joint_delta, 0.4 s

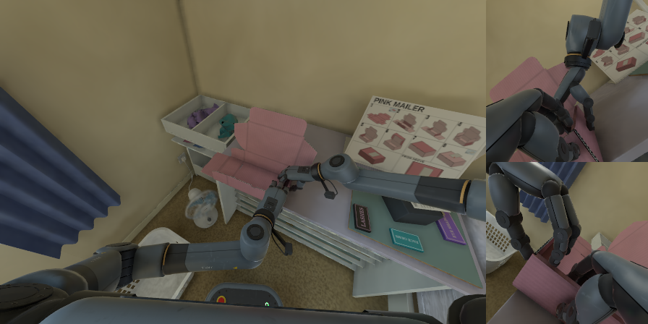R joints 58 77 -92 100 -37 23 100, 502 -159 800, 5 13 -99, 39 91 14, 14, tips 17 34 122, 25 65 124, 6 65 124, -14 65 120. L joints 21 26 -78 110 -48 -60 85, 435 -116 831, 56 -26 -79, -73 31 -61, 25, tips 18 -31 124, 26 -74 125, 6 -72 124, -15 -73 121. Torso joints 609. Base. Head 3 48. Camera 126 4 1362, 67 4 -74, 5 -100 0

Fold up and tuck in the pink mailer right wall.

R504497498496499502503486t505533483i498480492m500491497r500496499 L500500499493516498492485t501498499i498520495m500500500r500500500 B500500500 E501500
